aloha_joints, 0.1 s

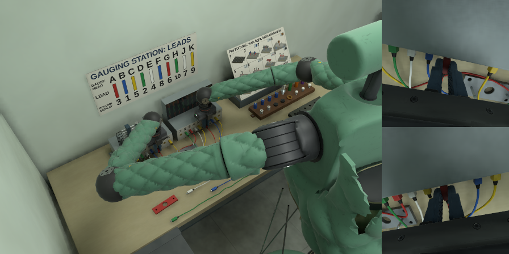R joints 70 0 -100 72 -107 75 -120, 739 259 55, 0 0 -100, 27 -96 0, 11. L joints 38 70 -62 100 -111 72 -135, 657 545 55, 0 0 -100, 27 -96 0, 11. Torso joints 930. Base. Camera -453 634 1332, 68 -17 -72, -29 -96 -5
[0.659, 1.216, -1.075, 1.746, -1.940, 1.254, -2.354, 0.10, 1.222, -0.003, -1.738, 1.251, -1.863, 1.304, -2.098, 0.10, 0.930, 0.000, 0.000, 0.000]

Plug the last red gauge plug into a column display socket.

[0.658, 1.209, -1.076, 1.737, -1.943, 1.251, -2.356, 0.00, 1.218, -0.005, -1.740, 1.246, -1.865, 1.300, -2.100, 0.00, 0.930, 0.000, 0.000, 0.000]
